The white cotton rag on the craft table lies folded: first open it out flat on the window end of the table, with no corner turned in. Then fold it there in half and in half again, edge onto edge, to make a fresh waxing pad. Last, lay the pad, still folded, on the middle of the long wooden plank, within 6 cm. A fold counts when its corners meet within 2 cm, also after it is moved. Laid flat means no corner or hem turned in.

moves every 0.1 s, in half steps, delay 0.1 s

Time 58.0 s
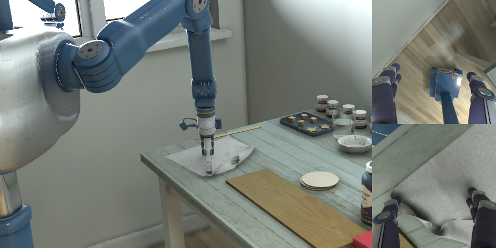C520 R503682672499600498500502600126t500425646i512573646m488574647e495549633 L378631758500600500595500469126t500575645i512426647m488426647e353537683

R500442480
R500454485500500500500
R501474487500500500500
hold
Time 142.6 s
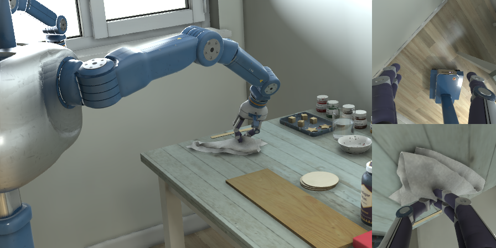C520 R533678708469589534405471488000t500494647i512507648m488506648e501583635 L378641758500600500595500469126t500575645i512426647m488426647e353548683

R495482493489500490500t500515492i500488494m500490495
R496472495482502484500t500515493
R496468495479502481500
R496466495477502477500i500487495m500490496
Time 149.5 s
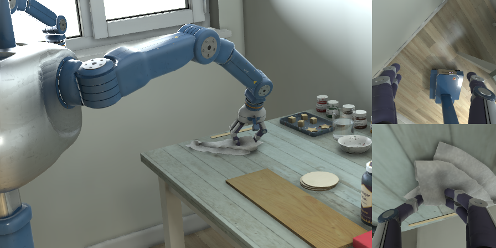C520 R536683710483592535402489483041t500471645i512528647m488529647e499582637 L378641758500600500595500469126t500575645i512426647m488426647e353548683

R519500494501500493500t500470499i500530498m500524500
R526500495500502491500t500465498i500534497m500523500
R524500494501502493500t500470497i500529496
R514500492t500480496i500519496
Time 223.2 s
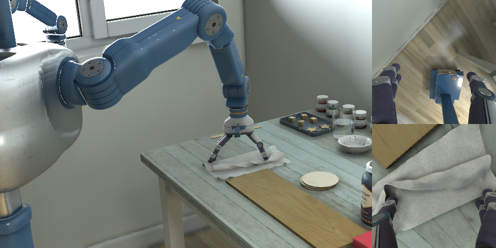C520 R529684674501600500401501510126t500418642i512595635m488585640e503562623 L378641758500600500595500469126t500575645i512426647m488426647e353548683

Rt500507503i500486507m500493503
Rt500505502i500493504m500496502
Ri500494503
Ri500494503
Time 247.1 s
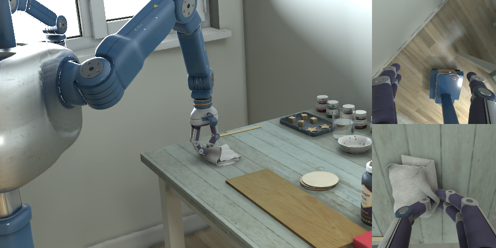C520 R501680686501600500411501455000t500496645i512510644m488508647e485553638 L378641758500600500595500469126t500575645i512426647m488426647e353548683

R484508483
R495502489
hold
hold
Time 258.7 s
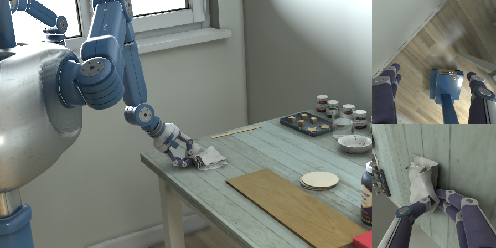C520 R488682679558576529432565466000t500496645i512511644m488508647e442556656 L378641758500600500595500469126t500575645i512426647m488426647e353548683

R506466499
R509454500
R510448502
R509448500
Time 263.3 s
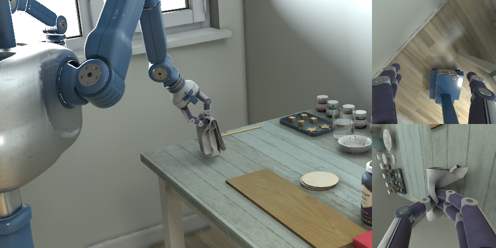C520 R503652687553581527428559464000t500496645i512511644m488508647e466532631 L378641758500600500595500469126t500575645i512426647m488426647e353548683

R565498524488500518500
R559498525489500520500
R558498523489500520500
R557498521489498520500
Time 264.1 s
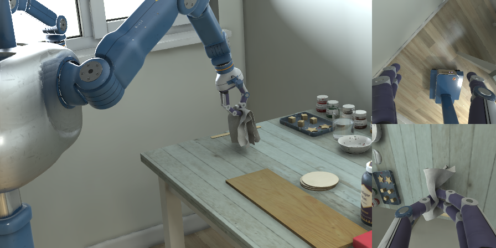C520 R532653701524596512414527457000t500496645i512511644m488508647e488547630 L378641758500600500595500469126t500575645i512426647m488426647e353548683

R541522515492500517500
R530534509494500516500
R497532493494500516500
R463524475491500515500
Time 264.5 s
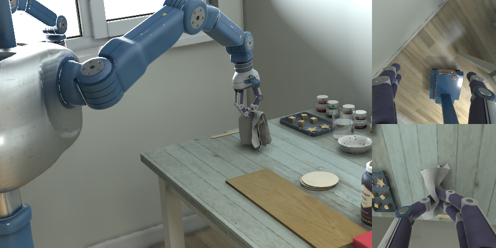C520 R541658706510599505411512456000t500496645i512511644m488508647e492563638 L378641758500600500595500469126t500575645i512426647m488426647e353548683

R442514462494500511500
R436512458497502508500
R436516458
R437522460498500501500
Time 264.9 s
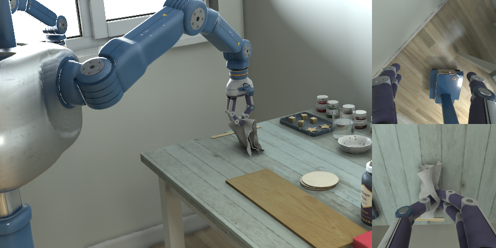C520 R530663701501600501411501455000t500496645i512511644m488508647e491561637 L378641758500600500595500469126t500575645i512426647m488426647e353548683

R440526463
R441530465
R442534466
R446536467
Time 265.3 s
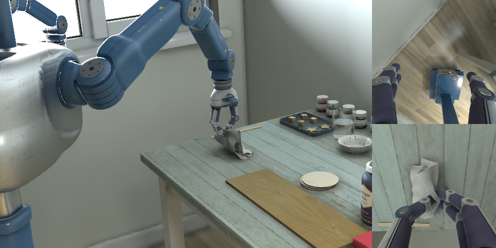C520 R518668695501600501411501455000t500496645i512511644m488508647e489554635 L378641758500600500595500469126t500575645i512426647m488426647e353548683

R452536469
R457530471
R460526474
R463522475
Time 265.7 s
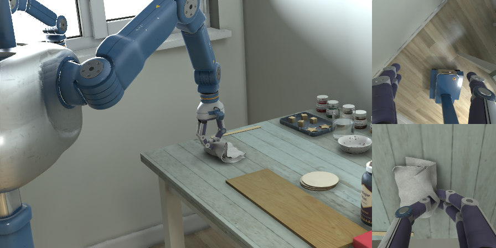C520 R506677689501600500411501455000t500496645i512511644m488508647e487553637 L378641758500600500595500469126t500575645i512426647m488426647e353548683

R468520477
R473516479
R484510483
hold
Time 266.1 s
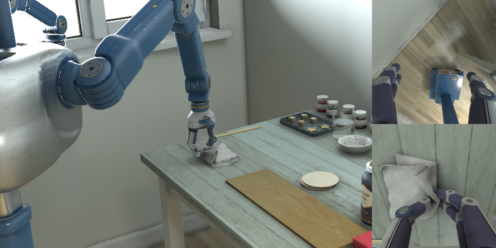C520 R498682685501600501411501455000t500496645i512511644m488508647e484553639 L378641758500600500595500469126t500575645i512426647m488426647e353548683

hold
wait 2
Rt500519489i500493497m500480491
R499492494t500509494i500499499m500489494
R499474494t500489499i500510501m500507498
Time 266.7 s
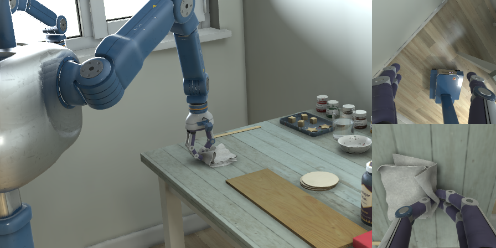C520 R498682684500600500411500455000t500496645i512511644m488508647e484553639 L378641758500600500595500469126t500575645i512426647m488426647e353548683

R501458493499506498500t500475501i500517502m500519499
R502458495500528500500t500473502i500518503m500522500
R502470495500550500500t500482501i500511502m500516501
R505478496500564500500t500493500m500507500
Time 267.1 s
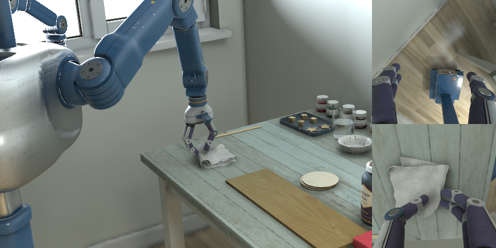C520 R497676684500600501407501462030t500476645i512525646m488522646e484549636 L378641758500600500595500469126t500575645i512426647m488426647e353548683

R506480499500570500500t500499500i500501500
R508482503500572500500
R509486505499570498500
R509490507499570498500
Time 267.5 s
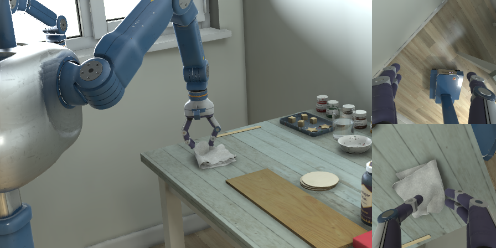C520 R498672686500600501401500512042t500470645i512529647m488529646e483547634 L378641758500600500595500469126t500575645i512426647m488426647e353548683

R511494510500572500500
R511496510500570500500
R511496510500570500500
R511496510502572499500
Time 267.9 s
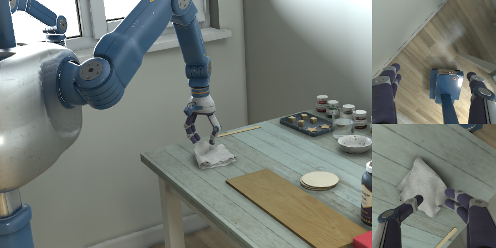C520 R500671688500600500416500555042t500470645i512529647m488529646e483548636 L378641758500600500595500469126t500575645i512426647m488426647e353548683

R511496510502572499500
R510496509500572500500
R511496510500570500500
R511496510500570500500
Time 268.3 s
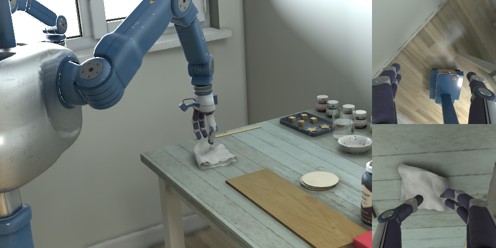C520 R503670692500600500462500592042t500470645i512529647m488529646e483550637 L378641758500600500595500469126t500575645i512426647m488426647e353548683

R511496510502572499500
R511496510502572499500
R511496510500570500500
R511496510500572500500
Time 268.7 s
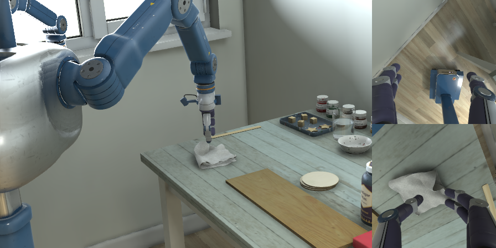C520 R505670696500600501513499599042t500470645i512529647m488529646e482551639 L378641758500600500595500469126t500575645i512426647m488426647e353548683

R509496511500572500500
R509496511500570500500
R510496509501568497500
R509496507501560497500
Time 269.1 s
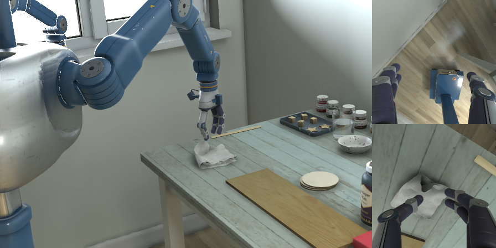C520 R507670699500600500562500579042t500470645i512529647m488529646e482554641 L378641758500600500595500469126t500575645i512426647m488426647e353548683

R507496506500548500500
R504498500500528500500
hold
hold
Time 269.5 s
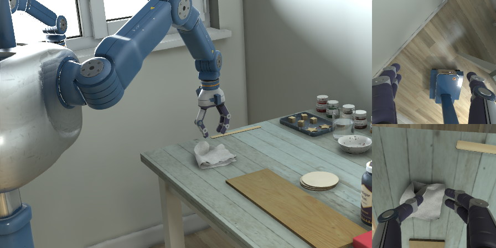C520 R508669702500600500585500553042t500470645i512529647m488529646e482556642 L378641758500600500595500469126t500575645i512426647m488426647e353548683

hold
R511500486500504500500t500499500i500501500m500501500
R525508476500508500500
R529526472500512500500
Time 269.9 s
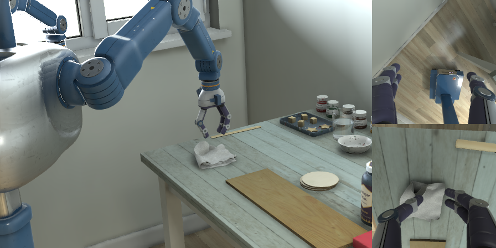C520 R509670701500600500586500552042t500470645i512529647m488529646e483556641 L378641758500600500595500469126t500575645i512426647m488426647e353548683

R525544476500512500500
R516548482499510498500
R510540487499506498500
R505530491
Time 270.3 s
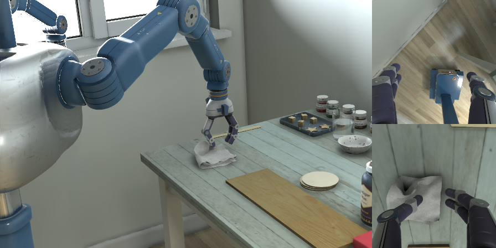C520 R514678697500600500589500545044t500469645i512530647m488530646e487561641 L378641758500600500595500469126t500575645i512426647m488426647e353548683

R501522493
R499510494
hold
hold
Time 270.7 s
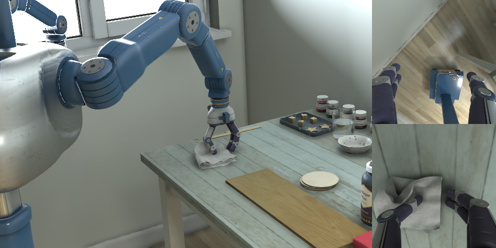C520 R515683697500600500590500544043t500469645i512530647m488530646e487565643 L378641758500600500595500469126t500575645i512426647m488426647e353548683

hold
R499500492t500504500i500495500m500495500
R496500491
R494498492t500504500i500495500
R494500492t500500501i500499500m500500501
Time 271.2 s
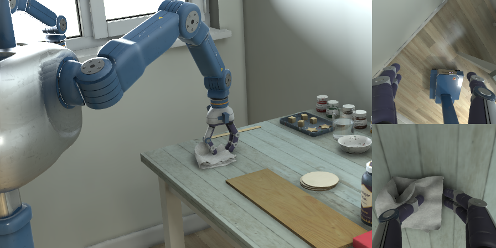C520 R514683696500600500590500544038t500472645i512527647m488527646e487565643 L378641758500600500595500469126t500575645i512426647m488426647e353548683

R496500491t500506499i500495499m500495499
R497498493t500514496i500488497m500489497
Rt500521492i500482494m500482494
Rt500516494i500487496m500487496
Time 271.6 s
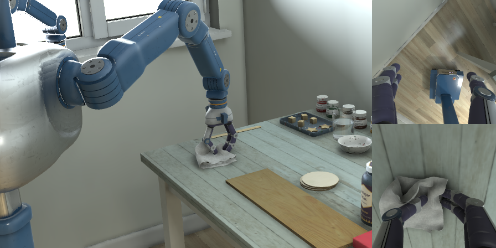C520 R513683696500600500590500544025t500479644i512521646m488522646e487564642 L378641758500600500595500469126t500575645i512426647m488426647e353548683

Rt500505499i500495499m500494499
Rt500497503i500501502m500500502
Rt500495504i500502503m500503503
Rt500495503i500502502
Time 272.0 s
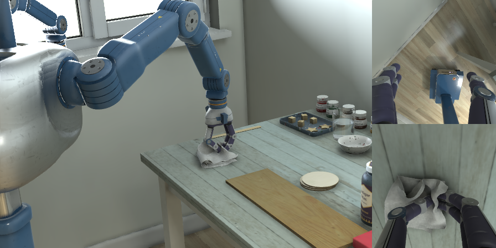C520 R513683696500600500590500544003t500491641i512511644m488511644e487564643 L378641758500600500595500469126t500575645i512426647m488426647e353548683

Rt500496503
Ri500501501m500501501
Rt500498501m500501501
hold
Rt500503499i500497499m500497499
Rt500510496i500491497m500491497
Rt500517492i500486494m500486494
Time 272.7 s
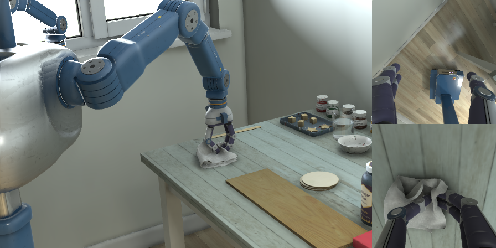C520 R513683696500600500590500544007t500488644i512511645m488512645e487564642 L378641758500600500595500469126t500575645i512426647m488426647e353548683

Rt500515493i500488495m500488495
Ri500489496m500490496
hold
R501496493t500512494
R501494493i500489495
Rt500513494m500490496
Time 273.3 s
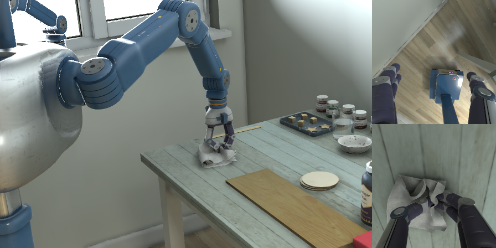C520 R513683696500600500590500544000t500493642i512507644m488507644e487564642 L378641758500600500595500469126t500575645i512426647m488426647e353548683

hold
Ri500488495
R500496496
Rt500514493m500489495
hold
R499488492
R494474492i500487494
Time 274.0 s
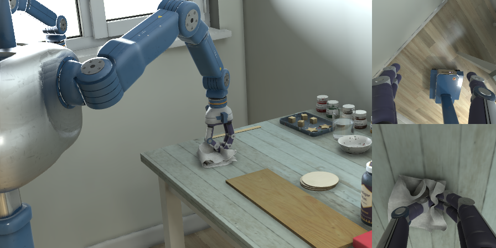C520 R513683696500600500590500544000t500494642i512507645m488507644e487564642 L378641758500600500595500469126t500575645i512426647m488426647e353548683

R491460489
R490454487
R491454489
R491456489
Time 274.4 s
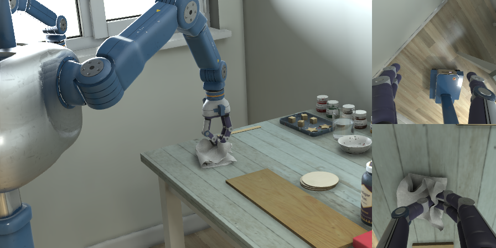C520 R511675695500600500590500544000t500494642i512507645m488507644e486558640 L378641758500600500595500469126t500575645i512426647m488426647e353548683

R494468492
hold
R499496494
hold
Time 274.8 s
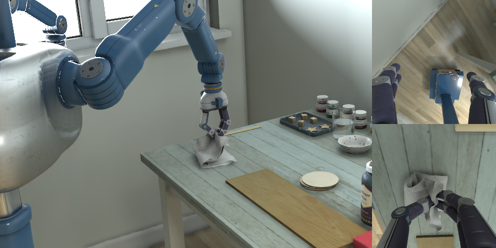C520 R510670694500600500590500544000t500494642i512507645m488507644e486553637 L378641758500600500595500469126t500575645i512426647m488426647e353548683

hold
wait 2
R493476490
R485452487
R479430483
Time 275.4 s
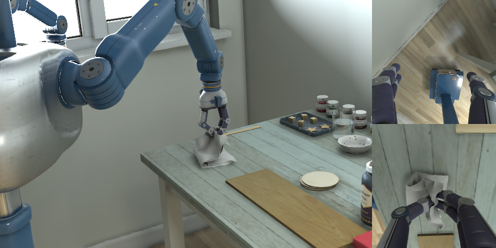C520 R509667694500600500590500544000t500494642i512507645m488507644e485552636 L378641758500600500595500469126t500575645i512426647m488426647e353548683

R477416482
R482410484500502500500
R491410489500498500500
R499426494500484500500
